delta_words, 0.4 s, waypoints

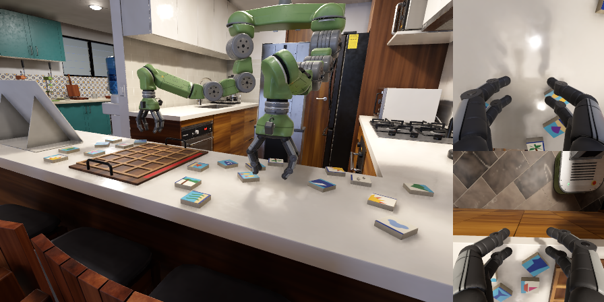R -362 214 1167, -1 100 0, 92 1 -39, 60, tips 18 -38 147, 18 38 147, -18 38 147, -18 -38 147. L 125 214 615, -1 100 -1, -93 0 38, 60, tips 18 38 147, 18 -38 147, -18 -38 147, -18 38 147. Base. Camera 1225, 1 26 97, 100 -2 0

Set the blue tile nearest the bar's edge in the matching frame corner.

R left 6 down 4 near 3 tipaway 0 open 1t500500500i500500501m500500501r500500501 L left 6 down 4 near 4 tipaway 0 open 1t500500500i500500500m500500500r500500500 B579443480
